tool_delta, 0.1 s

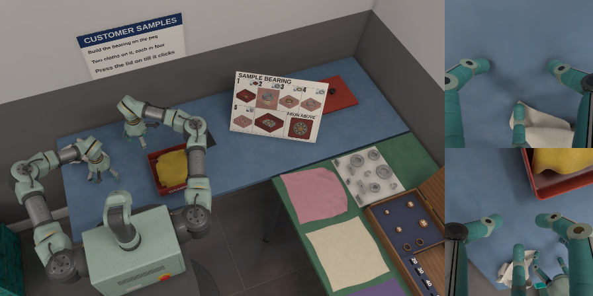R -360 1430 951, 0 100 0, -49 0 -87, 50, tips 0 -33 147, 29 17 147, -28 16 147. L -523 1545 837, 0 100 1, -76 0 -65, 85, tips 0 50 147, 45 -25 147, -44 -25 147. Base. Camera 1560, 0 84 54, 100 -1 0

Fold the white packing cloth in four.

R500500500500500500499t500501500i500500500m501500500 L507503504499501500499i500500500m503501500 B500500500
